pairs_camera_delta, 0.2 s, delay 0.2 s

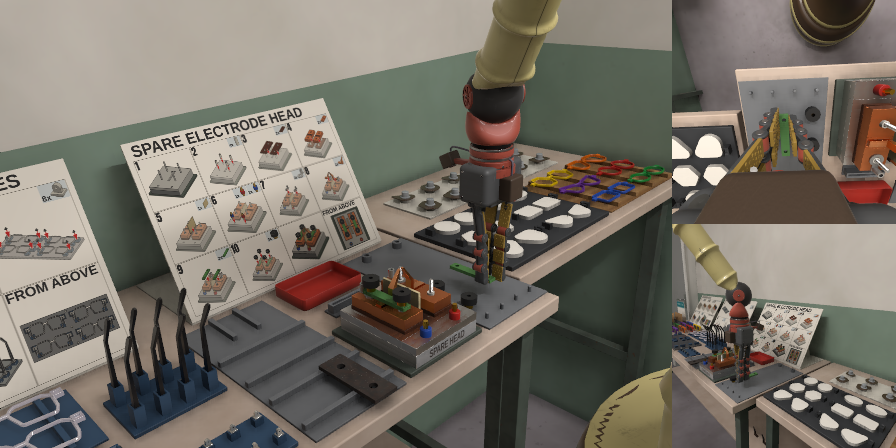R 239 71 1030, 5 92 38, -74 29 -60, 14. Base. Camera 1342, -5 -92 -38

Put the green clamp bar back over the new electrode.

position x=-32 y=-42 z=-47 rotation rx=-0.1 ry=+0.0 rz=+0.0 grip=-7 | base forward=+0 left=+0 turn_left=+0.0
